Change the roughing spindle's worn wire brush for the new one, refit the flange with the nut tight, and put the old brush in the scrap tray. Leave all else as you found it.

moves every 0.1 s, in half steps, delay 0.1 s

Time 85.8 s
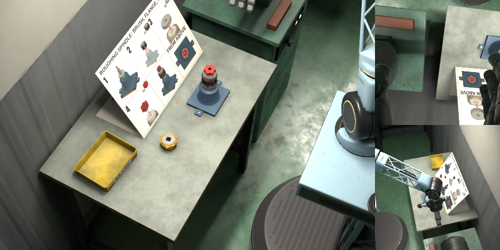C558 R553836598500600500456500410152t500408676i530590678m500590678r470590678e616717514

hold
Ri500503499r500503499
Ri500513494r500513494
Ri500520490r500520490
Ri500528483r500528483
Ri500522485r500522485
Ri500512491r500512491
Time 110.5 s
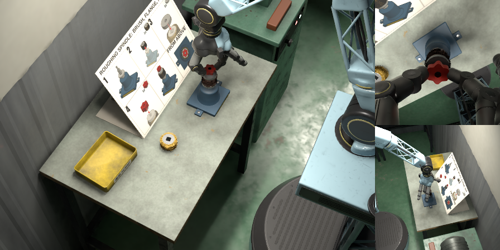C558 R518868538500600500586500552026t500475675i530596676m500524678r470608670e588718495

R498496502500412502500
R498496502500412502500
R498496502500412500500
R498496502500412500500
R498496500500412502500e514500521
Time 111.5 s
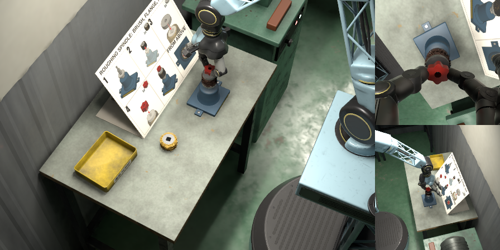C558 R518868539500600501440500580026t500475675i530595676m500524678r470608670e593718504

R498498500500412500500
R498496498500412500500
R498498498500412500500
R498498498500410500500e516506525
R498498498498410500500
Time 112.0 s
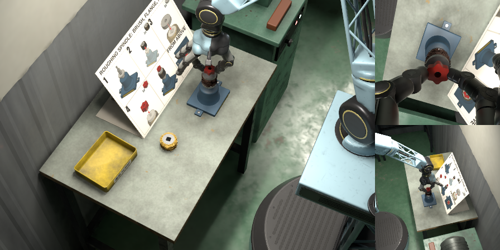C558 R518868539500600501400500509026t500475675i530595676m500524678r470608670e596718508

R498498498498408500500
R498498498500408500500
R499498496500408500500
R499498496500408500500
R501498496500408500500
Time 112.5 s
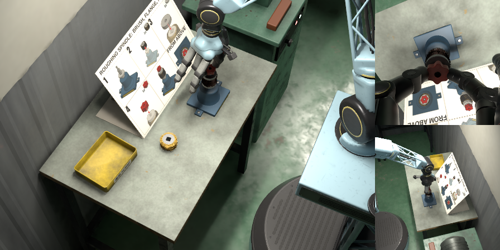C558 R518868539500600500429500430026t500475675i530595676m500524678r470608670e600720516

R501498496500406500500e519512538
R500498498500404498500
R500498498500404498500
R500498498500404500500
R500498498500404500500
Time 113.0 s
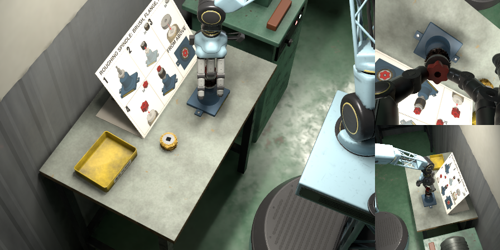C558 R517868539500600500510500401026t500474675i530595676m500524677r470608670e604723525

R500498498500402500500
R500498498500400500500e528530558
R500498500500412500500
R500498500500450500500
hold
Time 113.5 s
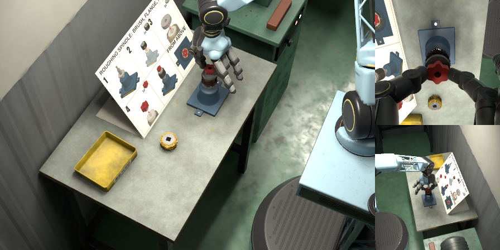C558 R517868539500600500584500446026t500475675i530595676m500524678r470608670e611730539

hold
Rt500521492i500499500m500466485
Rt500510497m500484495
Rt500499500i500501500m500499500
Ri500501500m500501500
R500500500t500499500
hold
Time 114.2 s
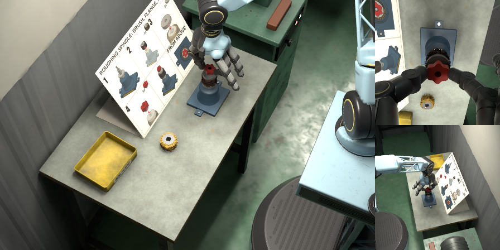C558 R517868539500600500587500452031t500473675i530596676m500526678r470608670e611731540

Rt500498500m500501500
Rt500494500i500505497m500505500r500503498
Rt500489500i500516491m500510499r500509493
Rt500492500i500517490m500508499r500512491
Ri500516490m500504500
Ri500514490
Ri500511491r500505496
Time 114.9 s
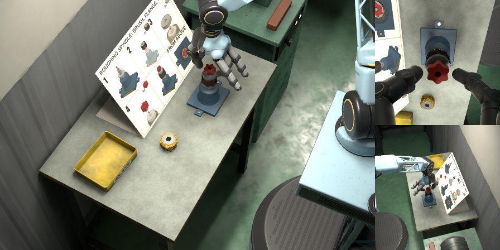C558 R517868539500600500587500451049t500463675i530613667m500535677r470617664e611731540

R500500500500510500500r500505495
R500500500500526500500i500504496
R500498498500554500500r500504496
R500500500500580500500r500503497
R500500500500594500500r500503497
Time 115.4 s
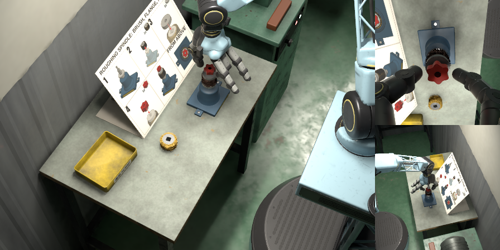C558 R517868539500600500575500434049t500463675i530624657m500535678r470620661e609729536

R500500500500598500500
R500498500500598500500r500503497
R498498500500596500500r500506494
R500498500500594500500
R500500500500592500500
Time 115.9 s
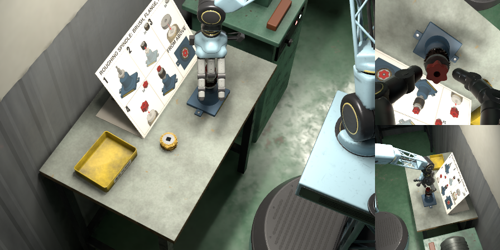C558 R517868539500600500493500400049t500463675i530624657m500535678r470618663e603723523

R500500500500592500500
R500500500500592500500
R502500500500594500500
R502500498500592500500
R500500500500590500500e490496480
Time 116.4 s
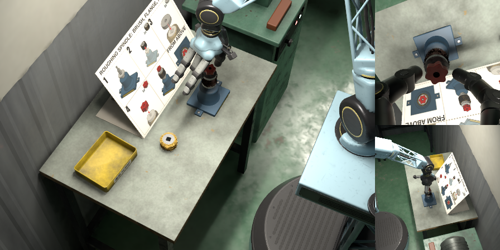C558 R517868539500600500418500442049t500463675i530624657m500535678r470619662e599720514

R500498500500590500500
R500498500500590500500
R500500500500590500500
R500500500500588500500
R500500500500588500500
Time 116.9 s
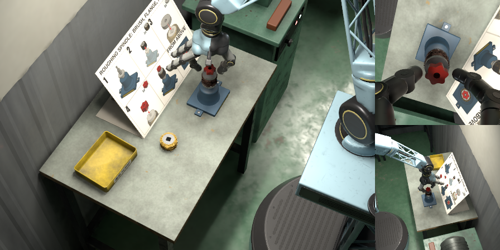C558 R517868538500600500403500524049t500463675i530624657m500535678r470619662e595719508

R500498500500590500500
R500498500500590500500
R500500500500588500500
R500500500500588500500
R500500500500590500500
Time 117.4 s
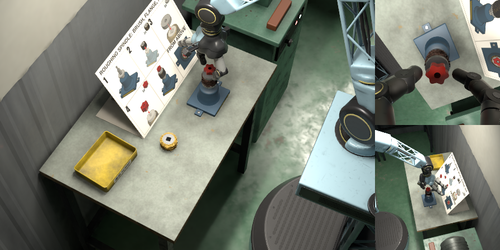C558 R517868539500600500454500589049t500463675i530624657m500535678r470619662e592718502

R500500500500590498500e492500488
R500500500500588498500
R500500500500588500500
R500498498500590500500
R500500500500590500500
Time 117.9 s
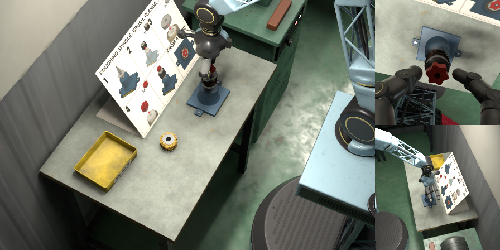C558 R517868539500600500537500593049t500463675i530624657m500535678r470619662e590718498

R500500500502590500500
R500500500502588500500
R500500500500588500500
R500500502500590500500
R500500500500590500500
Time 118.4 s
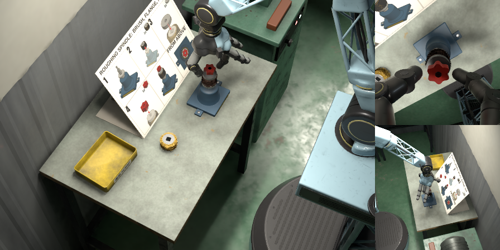C558 R517868539500600500594500533049t500463675i530624657m500535678r470619662e587718494

R500498498500588500500e494500491
R500500500500586500500
R500500500500572500500
R500500500500538498500
hold
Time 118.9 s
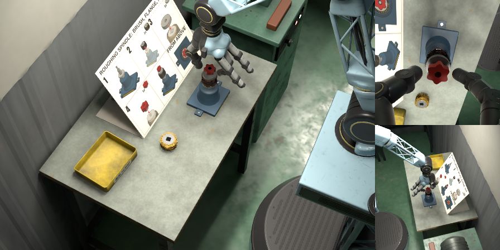C558 R517867539499600500590500456049t500463675i530624657m500535678r470619662e585718490

R500500500500500500500
Rt500502500m500497500
Rt500504500m500495500
hold
Rt500504500m500495500
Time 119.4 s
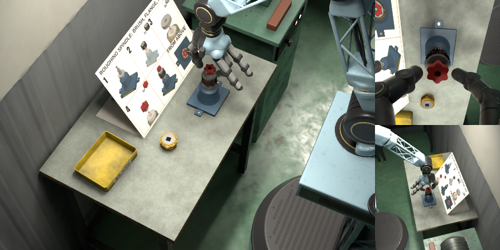C558 R517867539500600500587500451045t500464675i530624657m500533678r470619662e585718490

Rt500504500m500495500
Rt500504500m500495500
Rt500504500m500495500
Rt500504500m500495500
Rt500504501m500501500
